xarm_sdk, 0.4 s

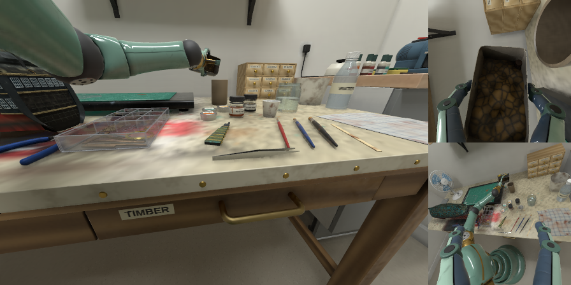R 322 -83 488, 29 77 -57, 79 -53 -31, 83, tips 0 -50 96, 0 49 97. L 603 444 153, 92 39 -3, -10 18 -98, 61, tips 0 37 96, 0 -34 97. Head 36 23. Camera 117 56 91, 74 54 -40, 59 -81 0
right.set_servo_cartesian([322.0, -83.4, 488.1, -151.4, -49.3, 33.9])
right.set_gripper_position(850)
right.move_thumb(0.0, -49.5, 96.4)
right.move_index(0.0, 49.0, 96.9)
left.set_servo_cartesian([603.2, 444.1, 152.6, -91.6, 11.7, -67.6])
left.set_gripper_position(620)
left.move_thumb(0.0, 37.3, 96.0)
left.move_index(0.0, -34.2, 96.8)
head.move(36.1, 23.0)

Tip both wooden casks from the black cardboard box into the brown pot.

right.set_servo_cartesian([321.6, -83.3, 488.2, -151.4, -49.4, 33.9])
left.set_servo_cartesian([601.1, 429.9, 154.7, -80.1, 26.7, -62.8])
left.set_gripper_position(465)
left.move_thumb(0.0, 0.7, 88.0)
left.move_index(0.0, 12.2, 76.9)
